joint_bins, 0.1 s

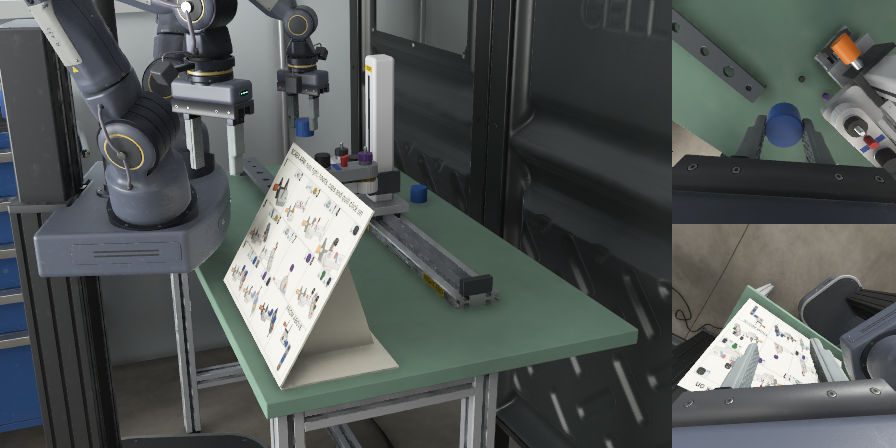R joints 16 -23 -14 118 -23 75 97, 209 -401 333, 0 0 -100, -84 54 0, 60. L joints -12 6 -19 125 -25 50 63, 331 282 226, 0 2 -100, 81 -58 -1, 41. Torso joints 581. Base. Camera 346 -1575 664, 3 94 -34, 100 -3 -2

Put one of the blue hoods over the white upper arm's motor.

128 128 128 128 128 128 128 138 120 137 133 119 131 134 149 68 128 128 128 128
